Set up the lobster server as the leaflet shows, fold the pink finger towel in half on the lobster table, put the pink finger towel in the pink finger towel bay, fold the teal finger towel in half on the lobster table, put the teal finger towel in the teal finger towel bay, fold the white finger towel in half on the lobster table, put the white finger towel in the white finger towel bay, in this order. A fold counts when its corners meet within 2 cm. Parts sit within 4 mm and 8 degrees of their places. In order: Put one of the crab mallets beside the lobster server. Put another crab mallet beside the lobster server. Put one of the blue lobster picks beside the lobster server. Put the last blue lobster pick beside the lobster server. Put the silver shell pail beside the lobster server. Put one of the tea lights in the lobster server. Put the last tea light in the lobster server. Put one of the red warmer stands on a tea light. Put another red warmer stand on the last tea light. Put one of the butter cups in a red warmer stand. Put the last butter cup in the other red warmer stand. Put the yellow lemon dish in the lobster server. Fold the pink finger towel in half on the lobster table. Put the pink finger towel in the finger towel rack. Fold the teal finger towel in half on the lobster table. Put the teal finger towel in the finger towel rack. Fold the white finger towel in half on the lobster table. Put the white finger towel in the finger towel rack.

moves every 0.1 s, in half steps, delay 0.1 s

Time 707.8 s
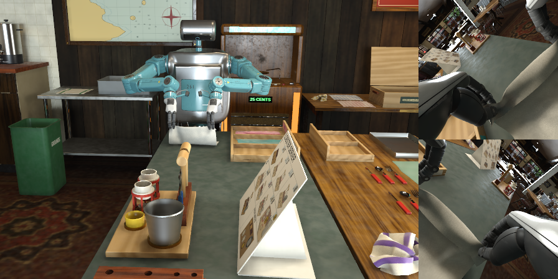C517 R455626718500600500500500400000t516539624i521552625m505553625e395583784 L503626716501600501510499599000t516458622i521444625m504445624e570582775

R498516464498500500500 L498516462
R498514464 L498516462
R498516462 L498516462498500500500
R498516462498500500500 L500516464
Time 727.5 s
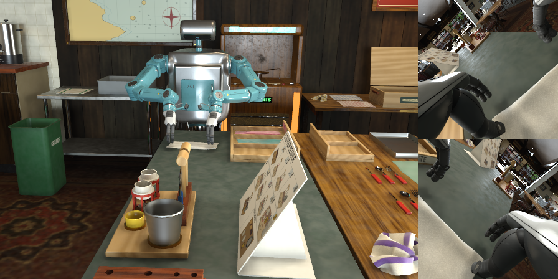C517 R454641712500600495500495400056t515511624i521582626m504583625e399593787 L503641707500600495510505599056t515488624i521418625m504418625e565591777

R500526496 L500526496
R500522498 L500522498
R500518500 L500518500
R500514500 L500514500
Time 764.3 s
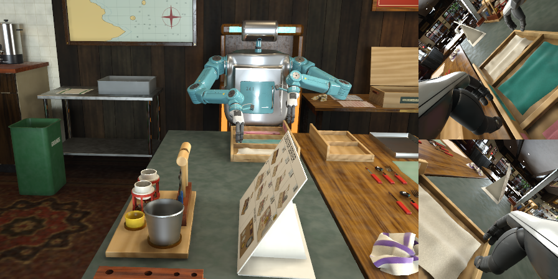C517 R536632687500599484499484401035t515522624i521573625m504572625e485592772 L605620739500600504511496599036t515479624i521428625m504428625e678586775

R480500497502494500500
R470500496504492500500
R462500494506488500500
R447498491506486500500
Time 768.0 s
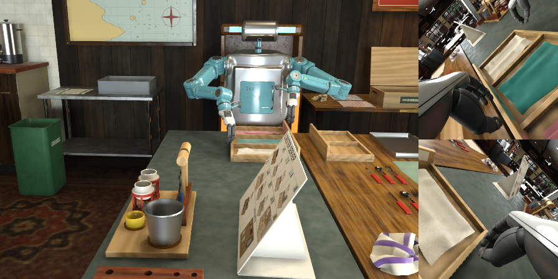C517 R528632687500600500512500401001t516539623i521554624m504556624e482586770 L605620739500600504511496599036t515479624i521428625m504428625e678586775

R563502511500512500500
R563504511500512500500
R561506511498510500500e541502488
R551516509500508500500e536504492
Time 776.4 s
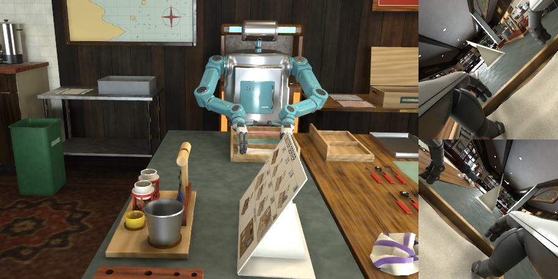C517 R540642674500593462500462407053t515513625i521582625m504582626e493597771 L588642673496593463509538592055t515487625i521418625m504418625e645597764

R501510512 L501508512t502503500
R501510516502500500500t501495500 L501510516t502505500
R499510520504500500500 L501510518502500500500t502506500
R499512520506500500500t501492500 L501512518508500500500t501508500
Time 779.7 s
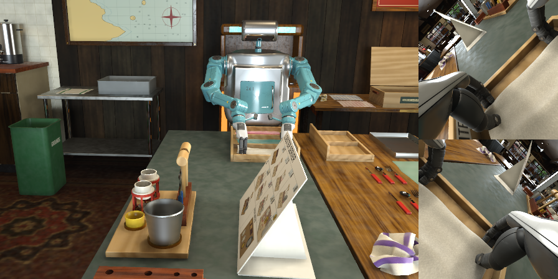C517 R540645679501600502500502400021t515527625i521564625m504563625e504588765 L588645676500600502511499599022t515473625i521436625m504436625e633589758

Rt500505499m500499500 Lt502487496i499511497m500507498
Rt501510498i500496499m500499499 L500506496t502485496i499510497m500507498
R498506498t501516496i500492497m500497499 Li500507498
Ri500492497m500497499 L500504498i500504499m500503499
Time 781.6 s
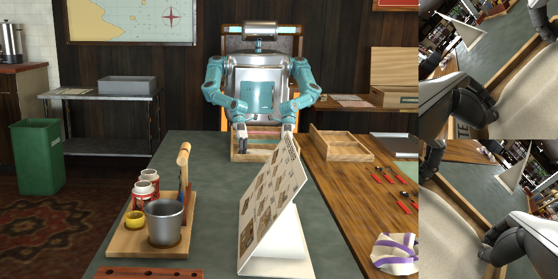C517 R540645678501600500500500400009t516535624i521560626m504559625e502589765 L588645676500600500511500599007t515466623i521444625m504444625e635589759

R500496502496500500500 L502498502
R500498500 Lm500500501
hold
hold
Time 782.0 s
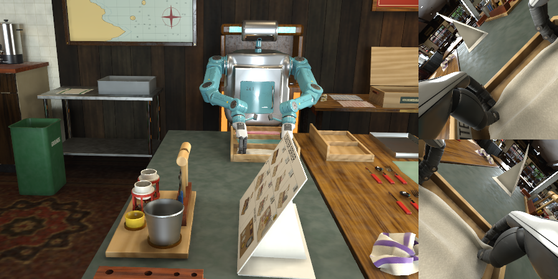C517 R540645679501600498500498400009t515534624i521560625m504559625e501589766 L588645676500600499511501599009t515467624i521444625m504444626e636590759

hold
Rt500499500
R500500502t500496500i500503500m500503501 L498500502t500503501i500496500m500496500
R500500504t500494500i500506500m500507501 Lt500505501i500492500m500491500
R500500504t500493500i500507500m500507500 L500500502t500505501i500490500m500490500
R500498502m500505500 L500498502t500504500i500493500
R500494502 L500494502
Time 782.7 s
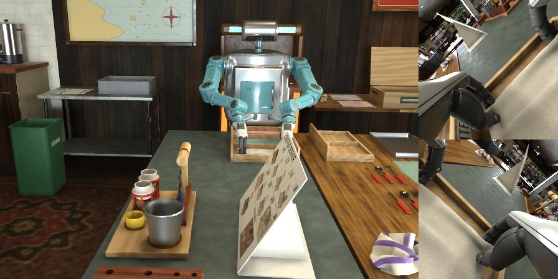C517 R540645679501600498500498400023t515527624i521566625m504566625e500589766 L588645676500600499511501599023t515472625i521434625m504434626e636590759

R500484502 L500486500
R500476500 L502478500
R500470500 L502470500
R500464500 L500462500
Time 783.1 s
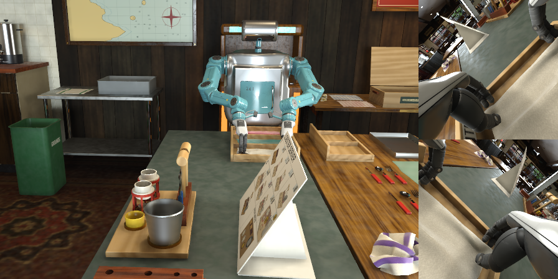C517 R540640680501600498500498400025t515527624i521567625m504567625e499588766 L588641677500600499511501599025t515473624i521433625m504434626e637588758

R500458500 L498456498
R500454500 L498454500
R500454500 L500454500
R500458500 L500458500
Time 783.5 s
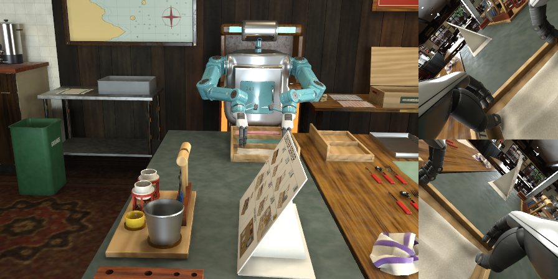C517 R540631680501600498500498400025t515527624i521567625m504567625e497584765 L588631677500600498511502599025t515473624i521433625m504434626e639584757

R500464500 L502464500
R500470500 L500470500
R500480500 L500480500
R500488498 L500488500
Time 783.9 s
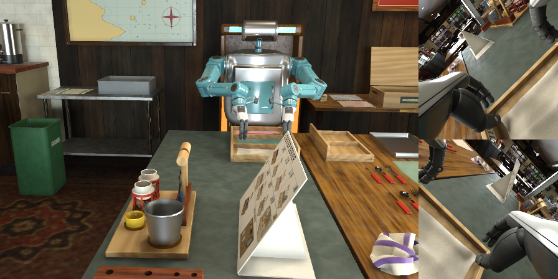C517 R540624680501600498500498400025t515527624i521567625m504567625e497581764 L588624677500600499511502599025t515473624i521433625m504434626e639582756

hold
hold
hold
R498498508t500494500i500506500m500506500 L502498508t500505500i500495500m500495500
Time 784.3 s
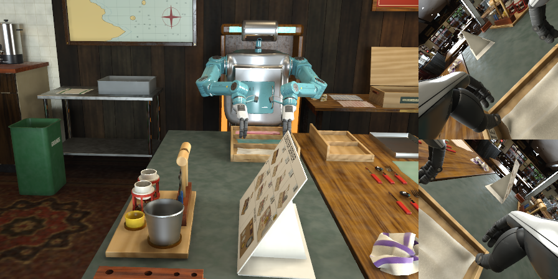C517 R540624679501600498500498400025t515527624i521567625m504567625e497581764 L588624677500600499511501599025t515473624i521433625m504434626e639582756

R497496518t500489500i500511500m500512500 L505496516t500511500i500490500m500489500
R496492530t500484500i500516500m500516500 L506492528t500515500i500485500m500484500
R496490538502500500500t500482500i500517500m500517500e464500508 L508490538t500517500i500483500m500483500e538500506
R495486548t500482500i500517500m500517500 L511486547t500518500i500482500m500483500
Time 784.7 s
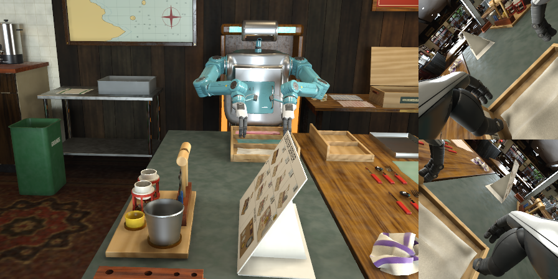C517 R539622685501600499500499400057t515511624i521583626m504583625e491582766 L589622682500600498511502599056t515488624i521418626m504417626e645582757

R495484556t500482500i500517500m500518500 L513484553t500518500i500483500m500483500
R493484560t500483499i500516499m500518500 L513484559t501518499i500483499m500482500
R491486561502502502500t500488499 L515486559t501513498m500487499
R493486560i500505499 L515484559
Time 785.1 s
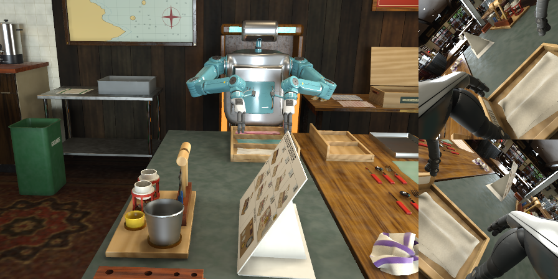C517 R538619698500600499500499400096t515490623i521604625m504605626e482583769 L592619694500600498511502599096t515510624i521396625m504396626e655584760

R493486560 L513484559504500500500
R491486561 L513484559i500499500
R491486561e467494516 L513486559
R491486561 L513486559
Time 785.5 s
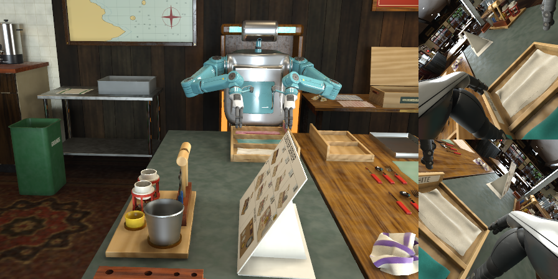C517 R536616711500600499499499400096t515488623i521605625m504606626e475584773 L595616707500600499511501599096t516512623i521394624m504394625e663584764

R493486560504500500500 L513488559e529494514
R493488562 L513488559e529492514
R491488563 L515490559
R491490563 L515492561
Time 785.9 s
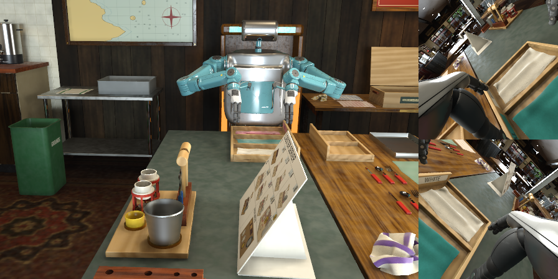C517 R534613724500600500499500400096t515488623i521605625m504606626e469583777 L598613720500600499511501599096t516513623i521395625m504394625e669583767

R491492561 L515492559
R491494555 L513492553
R493494548 L511494547
R496494538 L510494540
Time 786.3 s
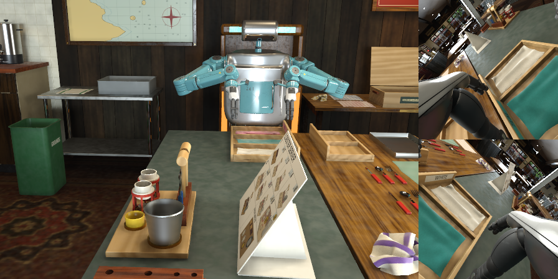C517 R533611736500600500499500400096t515488623i521605625m504606626e465583780 L601611731500600499511501599096t516513623i521395625m504394625e674584770

R496496532 L508494532
R497496524 L505496524
R499498518 L503498516
L502500508
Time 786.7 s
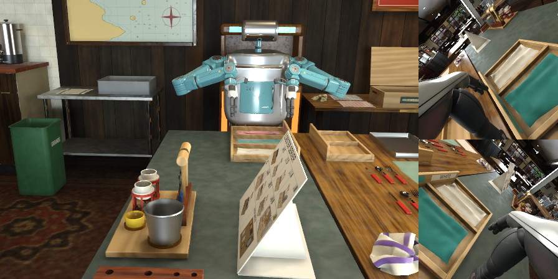C517 R532610741500600500499500400096t515488623i521605625m504606626e463583782 L602610737500600499511501599096t516513623i521395625m504394625e675584771

R500500502
hold
L500500500
hold
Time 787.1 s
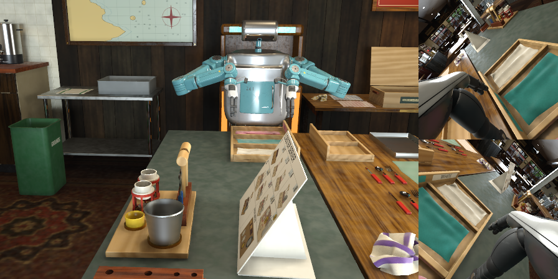C517 R532610742500600501499501400096t515488623i521605625m504606626e463583782 L603611737500600500511500599096t516513623i521395625m504394625e675584771

hold
hold
hold
hold
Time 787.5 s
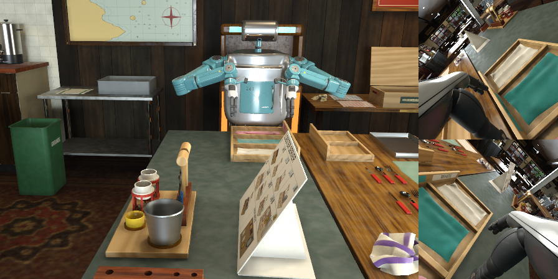C517 R532610742500600501499501400096t515488623i521605625m504606626e463583782 L603611737500600500511500599096t516513623i521395625m504394625e675584771

hold
hold
hold
hold
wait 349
done
